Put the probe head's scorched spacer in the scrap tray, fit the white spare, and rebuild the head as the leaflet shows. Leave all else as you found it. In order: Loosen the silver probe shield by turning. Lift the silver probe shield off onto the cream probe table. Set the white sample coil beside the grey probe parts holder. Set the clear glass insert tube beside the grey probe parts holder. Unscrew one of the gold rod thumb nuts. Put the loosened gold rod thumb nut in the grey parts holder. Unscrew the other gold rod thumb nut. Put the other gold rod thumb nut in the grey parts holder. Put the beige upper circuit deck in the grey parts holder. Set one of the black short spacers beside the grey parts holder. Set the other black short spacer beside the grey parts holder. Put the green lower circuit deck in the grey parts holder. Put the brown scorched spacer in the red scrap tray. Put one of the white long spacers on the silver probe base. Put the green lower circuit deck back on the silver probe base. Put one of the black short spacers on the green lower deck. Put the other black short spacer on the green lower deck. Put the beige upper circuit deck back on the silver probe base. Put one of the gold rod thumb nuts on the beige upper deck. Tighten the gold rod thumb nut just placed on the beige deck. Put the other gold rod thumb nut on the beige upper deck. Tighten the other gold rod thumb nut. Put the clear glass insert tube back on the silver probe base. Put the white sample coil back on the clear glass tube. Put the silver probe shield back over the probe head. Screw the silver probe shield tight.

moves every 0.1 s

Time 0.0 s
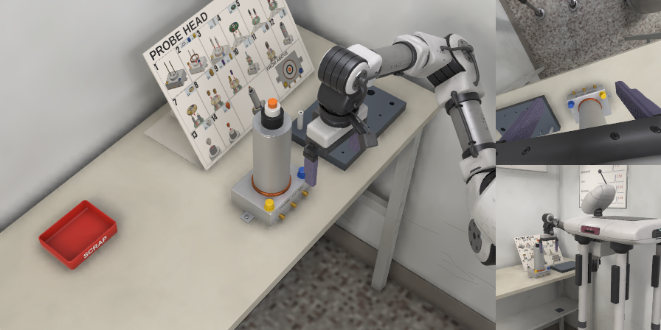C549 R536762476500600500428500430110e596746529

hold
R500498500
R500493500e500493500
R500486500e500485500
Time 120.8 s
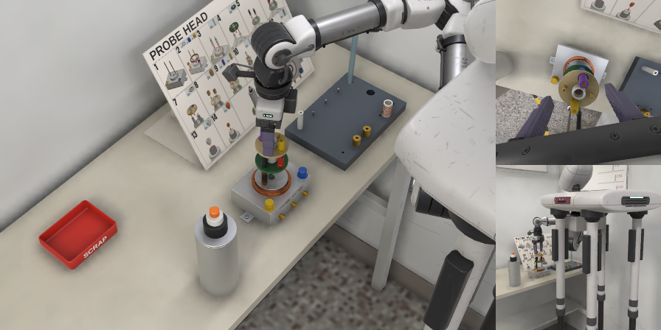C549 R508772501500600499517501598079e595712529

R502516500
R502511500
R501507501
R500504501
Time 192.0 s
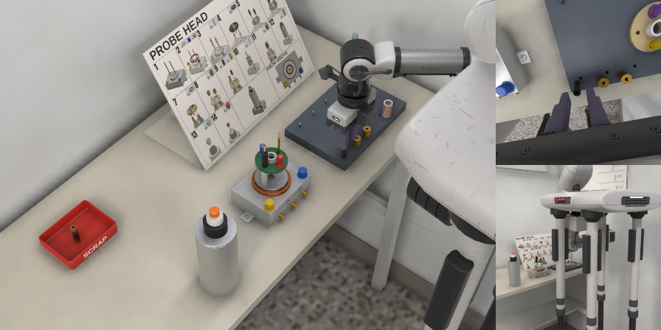C549 R549799523500600500565500576025e639739511

R499516501
R499513500
R500508499
hold
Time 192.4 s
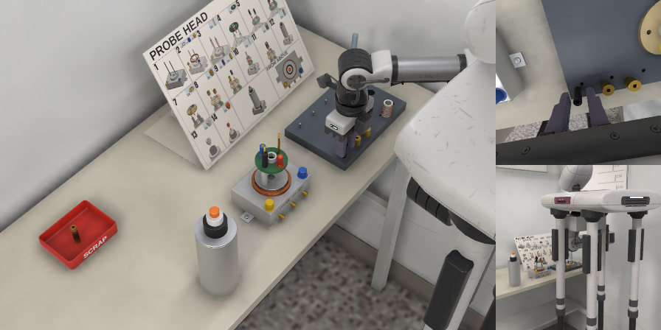C549 R549805523500600500564500576025e639742511

hold
R500500500
R500500500500500500483
hold
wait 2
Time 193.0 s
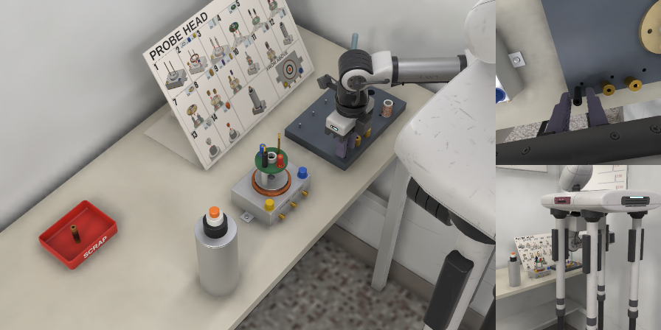C549 R549805523500600500565500576017e639742511

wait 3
R500500500500500500497
R500500500500500500497
R500500500500500500497
R500500500500500500497
R500500500500500500497
R500500500500500500504
hold
hold
R499489499
R497475497
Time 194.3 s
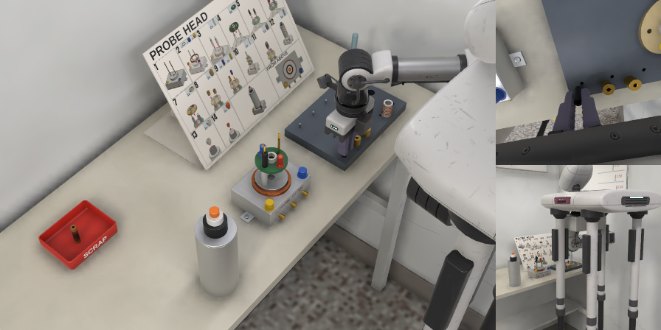C549 R549803523500600500565500576011e639741511

R494462495
R489454493
R481451491
R474453489
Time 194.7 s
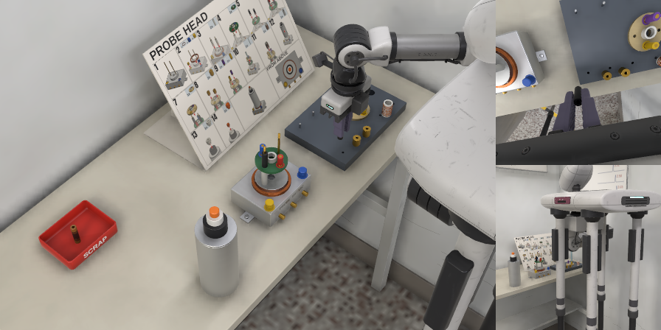C549 R544785520500600501565500576011e634731515

R470457486
R468461483
R463468480
R459474477
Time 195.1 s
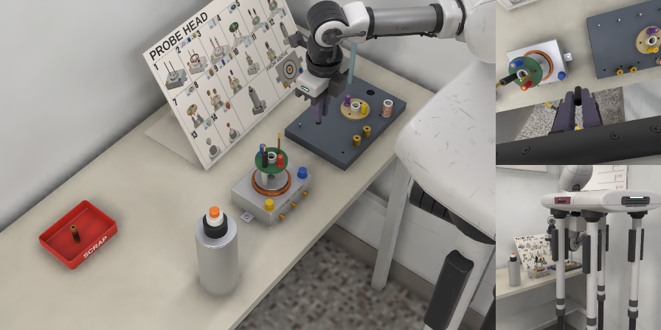C549 R530768514500600500565500576011e620719522

R457482477e450484515
R459490479
R471503486
R485511493
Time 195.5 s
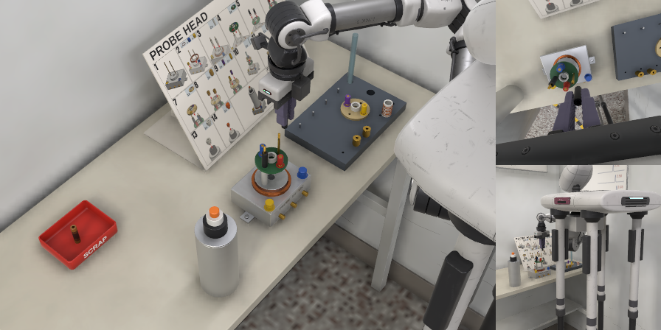C549 R514764506501600500565499576011e601714528

R495510497
hold
hold
hold
R499500501
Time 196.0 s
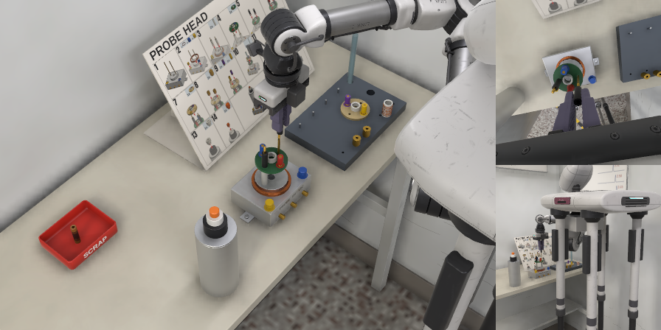C549 R512766505500600500565500576011e600715529

R498500502
R498501502
R500502501
R500503501
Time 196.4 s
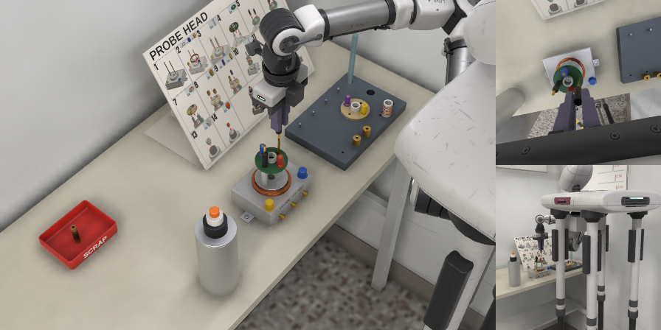C549 R512767506500600500565500576011e599715529

R500503501
R499503500
R500503500
R500504500
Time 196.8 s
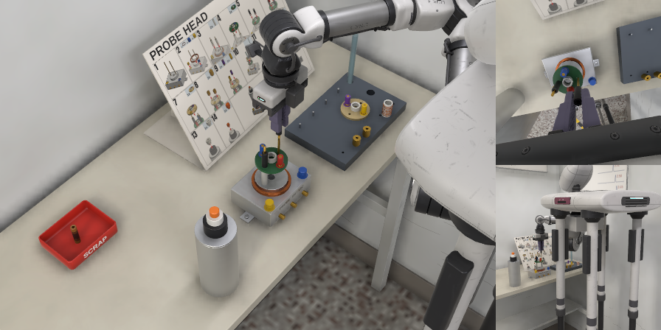C549 R512767506500600500565500576011e599715529

hold
hold
hold
R500508501
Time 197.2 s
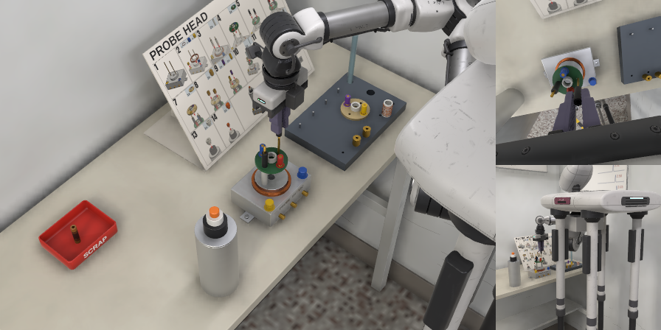C549 R512768506500600500565500576011e599716529

R500518501
R501525500
R501526499
R501520499
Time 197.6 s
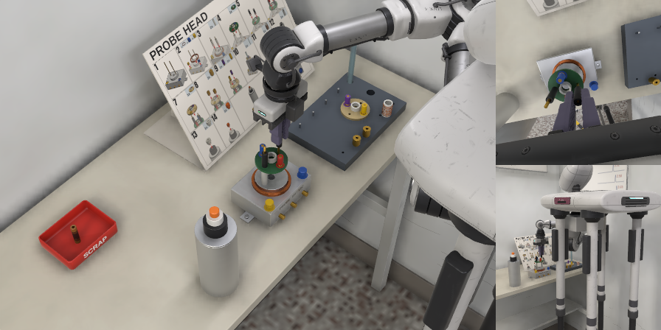C549 R512776506500600500565500576011e599720530

R500513500
R500507500
R499504500500499500514
hold
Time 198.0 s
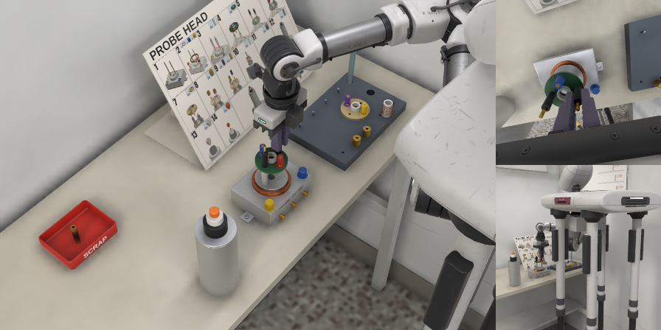C549 R512781506500600500564500577011e599721530

hold
hold
hold
hold
R500488500
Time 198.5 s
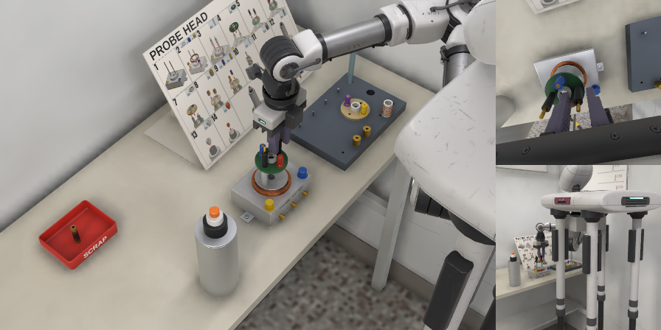C549 R512781506500600500564500577025e599721530

R500477501500500500540
R501471502500500499540
R504470504500500499540
R512476515500499500540
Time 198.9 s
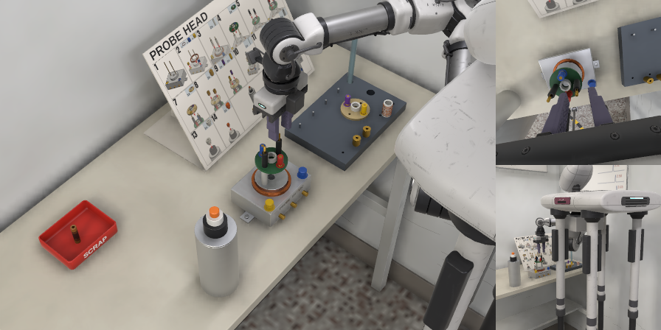C549 R512772506500600500564499577031e600716529

R522485527500497500540
R530496536499495500528e536515493
R534504540499493500500e538519491
R534510542500490500500e537518489
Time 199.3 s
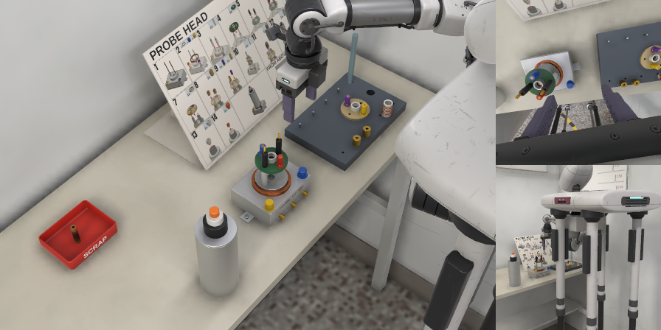C549 R525767520500600499558501581076e614720525

R534512542501489500500e533518488
R533515541501488500500
R532517541500486499500
R531519540500486499500
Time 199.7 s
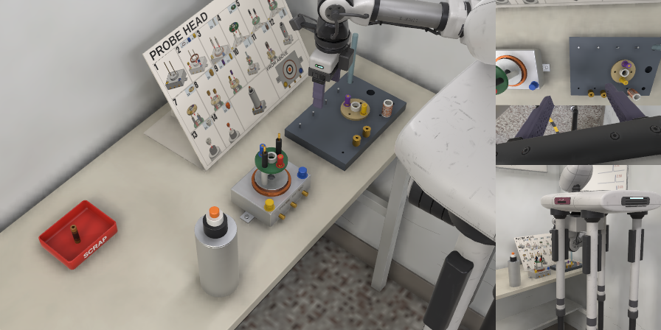C549 R539773537500600500542500591080e627728520

R530521538501486500500
R528524537501487500500
R526528535500489500500
R523534530500492500500
